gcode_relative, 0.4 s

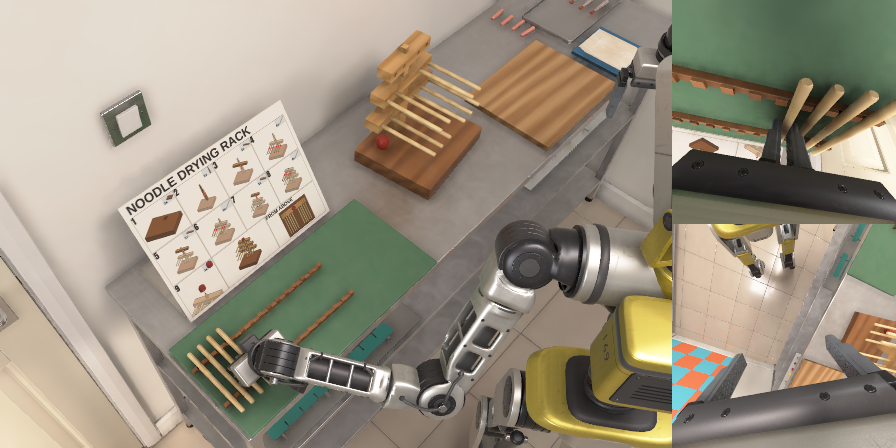R 340 29 445, 0 0 -100, 0 100 0, 110. L -49 699 31, 32 47 -82, -82 57 0, 9. Base. Camera -570 427 1253, 58 10 -81, 17 -99 0

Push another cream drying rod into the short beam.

T2 G91 G1 X45.7 Y-26.7 Z41.5 A-3.7 B-2.5 C0.8 S0.0
